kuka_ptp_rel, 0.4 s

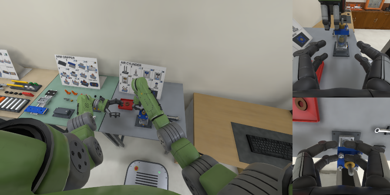R joints -36 17 42 44 134 128 -104, 501 107 151, -1 0 -100, 7 -100 0, 12, tips 19 -15 130, 18 13 130, -18 14 131, -18 -15 130. L joints 39 18 37 14 134 -165 41, 462 259 159, 0 -97 -26, -100 0 0, 72, tips 18 44 147, 18 -44 147, -18 -43 147, -18 44 146. Torso joints 826. Base. Camera 107 13 843, 58 8 -81, 14 -99 0

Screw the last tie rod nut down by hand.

R: PTP_REL {A1 -0.34, A2 0.07, A3 0.94, A4 -1.61, A5 0.45, A6 -0.74, A7 -8.67}
R: GRIP(15.0)
R: SET_thumb({thumb_x -1.1, thumb_y 0.1, thumb_z -0.2})
R: SET_middle({middle_x 0.0, middle_y -1.4, middle_z 0.1})
R: SET_ring({ring_x 0.0, ring_y 0.3, ring_z -0.6})
L: PTP_REL {A1 0.01, A2 0.11, A3 -0.16, A4 0.01, A5 -0.03, A6 0.01, A7 -0.05}
L: GRIP(71.9)
